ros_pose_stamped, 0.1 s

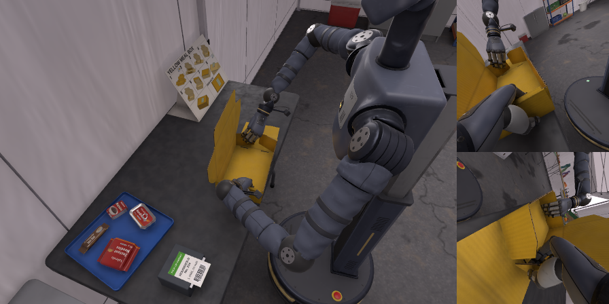R 437 -213 800, 46 3 -88, -9 100 -1, 3, tips 10 36 123, 17 54 124, 4 55 125, -13 57 123, -29 57 110. L 380 87 780, -20 -4 -98, 6 100 -5, 5, tips 14 -36 125, 20 -56 124, 5 -56 124, -12 -56 121, -29 -57 109. Base. Camera 272 733 1759, 19 -65 -73, -97 -25 -3
right_pose: {position: {x: 0.4374, y: -0.2133, z: 0.8002}, orientation: {x: -0.043, y: 0.970, z: 0.007, w: 0.240}}
right_gripper: {position: 0.0030}
right_thumb: {thumb_x: 0.0101, thumb_y: 0.0365, thumb_z: 0.1230}
right_index: {index_x: 0.0165, index_y: 0.0539, index_z: 0.1244}
right_middle: {middle_x: 0.0036, middle_y: 0.0552, middle_z: 0.1247}
right_ring: {ring_x: -0.0132, ring_y: 0.0567, ring_z: 0.1226}
right_little: {little_x: -0.0294, little_y: 0.0569, little_z: 0.1101}
left_pose: {position: {x: 0.3797, y: 0.0866, z: 0.7798}, orientation: {x: -0.031, y: -0.994, z: 0.023, w: 0.099}}
left_gripper: {position: 0.0051}
left_thumb: {thumb_x: 0.0141, thumb_y: -0.0363, thumb_z: 0.1247}
left_index: {index_x: 0.0204, index_y: -0.0564, index_z: 0.1237}
left_middle: {middle_x: 0.0046, middle_y: -0.0564, middle_z: 0.1239}
left_ring: {ring_x: -0.0124, ring_y: -0.0561, ring_z: 0.1209}
left_little: {little_x: -0.0286, little_y: -0.0568, little_z: 0.1087}
base: {forward: 0.0000, left: 0.0000, turn_left: 0.000}

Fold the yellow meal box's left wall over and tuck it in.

right_pose: {position: {x: 0.4374, y: -0.2134, z: 0.8050}, orientation: {x: -0.041, y: 0.971, z: 0.006, w: 0.236}}
right_gripper: {position: 0.0171}
right_thumb: {thumb_x: 0.0131, thumb_y: 0.0255, thumb_z: 0.1240}
right_index: {index_x: 0.0165, index_y: 0.0669, index_z: 0.1254}
right_middle: {middle_x: 0.0036, middle_y: 0.0622, middle_z: 0.1247}
right_ring: {ring_x: -0.0132, ring_y: 0.0737, ring_z: 0.1226}
right_little: {little_x: -0.0284, little_y: 0.0750, little_z: 0.1091}
left_pose: {position: {x: 0.3787, y: 0.0884, z: 0.7770}, orientation: {x: -0.018, y: -0.993, z: 0.038, w: 0.113}}
left_gripper: {position: 0.0000}
left_thumb: {thumb_x: 0.0170, thumb_y: -0.0573, thumb_z: 0.1167}
left_index: {index_x: 0.0203, index_y: -0.0530, index_z: 0.1225}
left_middle: {middle_x: 0.0039, middle_y: -0.0544, middle_z: 0.1234}
left_ring: {ring_x: -0.0123, ring_y: -0.0545, ring_z: 0.1202}
left_little: {little_x: -0.0274, little_y: -0.0571, little_z: 0.1087}
